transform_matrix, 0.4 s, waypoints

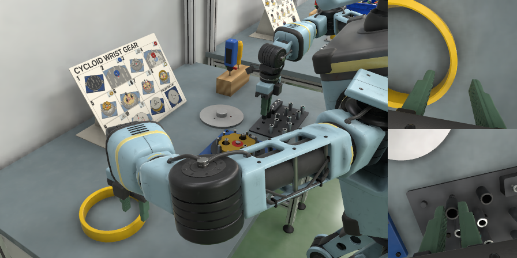R 393 -203 60, 0 0 -100, 0 -100 0, 17. L 459 431 66, 0 0 -100, -100 0 0, 47. Base. Camera 12 855 688, 46 -70 -54, -84 -54 0
right matrix: 1.000 -0.001 0.002 0.393 -0.001 -1.000 -0.001 -0.203 0.002 0.001 -1.000 0.060; gripper: 0.017
left matrix: -0.001 -1.000 0.004 0.459 -1.000 0.001 -0.001 0.431 0.001 -0.004 -1.000 0.066; gripper: 0.047
base: 0.000 0.000 0.000

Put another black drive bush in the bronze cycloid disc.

right matrix: 1.000 0.000 0.000 0.396 0.000 -1.000 0.000 -0.171 0.000 0.000 -1.000 0.107; gripper: 0.000
